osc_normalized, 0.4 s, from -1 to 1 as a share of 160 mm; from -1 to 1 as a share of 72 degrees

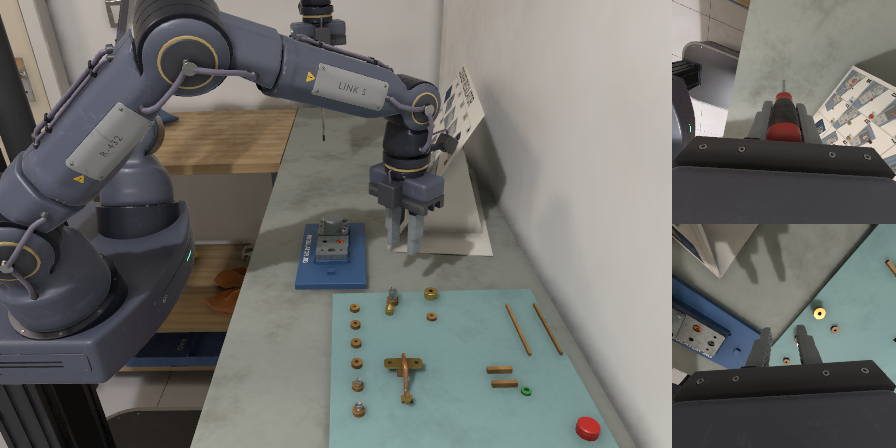R 574 -60 940, -1 0 -100, 68 -73 -1, 31. L 429 386 1102, 1 0 -100, 96 28 1, 29. Base. Camera 498 -761 1350, -4 88 -47, 100 2 -4

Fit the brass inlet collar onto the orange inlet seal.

[0.212, -0.224, -0.191, 0.004, -0.003, -0.061, 0.43, 0.000, -0.002, 0.001, 0.000, 0.000, 0.000, 0.97, 0.000, 0.000, 0.000]
